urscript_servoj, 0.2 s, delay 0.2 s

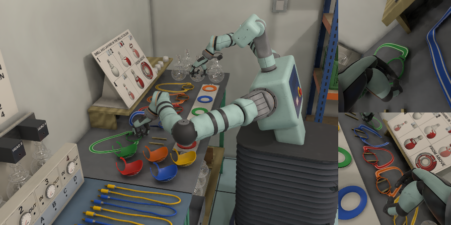R joints 95 89 -57 130 105 -74 59, 497 -180 922, 1 0 -100, 84 54 1, 15, tips 14 20 90, 14 59 91, 6 36 62. L joints 77 73 -55 110 84 -107 123, 603 299 808, 0 0 -100, -83 -56 0, 0, tips 14 -32 90, 16 -43 91, 6 -37 53. Torso joints 106. Base. Camera -48 1399 1596, 37 -80 -47, -92 -40 -5
servoj([1.6499, 1.5505, -0.9867, 2.2763, 1.8408, -1.2893, 1.0240]) # right
rq_move(207) # right
set_thumb([0.014, 0.020, 0.090]) # right
set_index([0.014, 0.059, 0.091]) # right
set_middle([0.006, 0.036, 0.062]) # right
servoj([1.3433, 1.2824, -0.9637, 1.9247, 1.4612, -1.8721, 2.1393]) # left
rq_move(255) # left
set_thumb([0.014, -0.032, 0.090]) # left
set_index([0.016, -0.043, 0.091]) # left
set_middle([0.006, -0.037, 0.053]) # left
set_torso([0.106])
set_base([0.000, 0.000, 0.0000])

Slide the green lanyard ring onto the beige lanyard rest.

rq_move(206) # right
servoj([1.2722, 1.3962, -0.8947, 2.0419, 1.4334, -1.7014, 1.9033]) # left
set_thumb([0.015, -0.037, 0.088]) # left
set_index([0.017, -0.038, 0.088]) # left
set_base([0.000, 0.000, -0.0002])
